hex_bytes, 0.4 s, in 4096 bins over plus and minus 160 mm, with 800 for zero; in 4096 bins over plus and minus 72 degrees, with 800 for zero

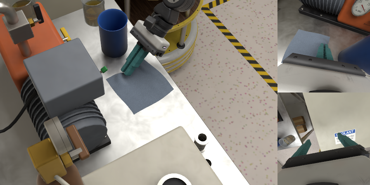R -314 629 1099, 0 100 0, -49 0 87, 110. L -22 872 609, -55 71 -45, -61 3 79, 5. Camera 890, 1 85 52, 100 -1 0

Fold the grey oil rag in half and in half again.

80080080080080080000080E7F67F37FE80C7FAFEE
